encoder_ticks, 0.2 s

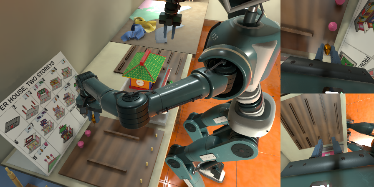R joints 113 49 -102 115 -74 89 -38, 402 -189 200, 0 0 -100, -98 -20 0, 30. L joints 89 61 -104 87 -90 76 -53, 487 385 38, 0 0 -100, 98 20 0, 22. Torso joints 301. Base. Camera -12 853 749, 38 -66 -65, -87 -49 0
3332,2604,890,3351,1203,3063,1617,30,3064,2745,870,3034,1029,2912,1447,22,301,0,0,2048

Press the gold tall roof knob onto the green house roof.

3332,2604,890,3351,1203,3063,1617,30,3118,2759,898,3076,1045,2988,1472,0,301,0,0,2048
